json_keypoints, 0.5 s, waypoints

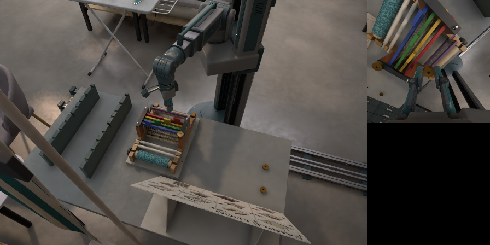R 396 438 208, -1 0 -100, 19 -98 0, 25. Base. Camera 491 1188 1109, -13 -58 -81, -97 22 -1
{"arm": {"points": [397.3, 438.3, 327.6, 391.9, 460.3, 207.6, 400.6, 416.3, 207.5]}, "base": [0.0, 0.0, 0.000]}

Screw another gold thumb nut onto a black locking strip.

{"arm": {"points": [494.1, 395.4, 326.6, 490.1, 403.9, 206.5, 499.0, 386.0, 206.6]}, "base": [-0.1, 0.1, 0.000]}
